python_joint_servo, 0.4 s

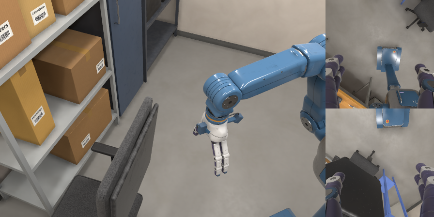R joints 162 0 79 0 -82 -90, 547 -225 470, 0 0 -100, 0 100 0, 126, tips 0 -75 146, 12 74 147, -12 74 147. L joints 154 0 40 0 -113 90, 551 225 612, -1 0 -100, 0 -100 0, 126, tips 0 75 145, 12 -74 147, -12 -74 147. Torso joints 824. Camera 894 182 1188, -29 -62 -73, -92 40 3
right.servo_j([2.825, 0.000, 1.377, 0.000, -1.432, -1.571])
right.gripper.move(0.126)
right.move_thumb(0.000, -0.075, 0.146)
right.move_index(0.012, 0.074, 0.147)
right.move_middle(-0.012, 0.074, 0.147)
left.servo_j([2.680, 0.000, 0.697, 0.000, -1.969, 1.570])
left.gripper.move(0.126)
left.move_thumb(0.000, 0.075, 0.145)
left.move_index(0.012, -0.074, 0.147)
left.move_middle(-0.012, -0.074, 0.147)
torso.move(0.824)

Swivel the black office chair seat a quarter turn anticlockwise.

right.servo_j([2.821, 0.001, 1.396, -0.001, -1.410, -1.571])
left.servo_j([2.699, 0.001, 0.756, -0.001, -1.930, 1.570])
torso.move(0.844)
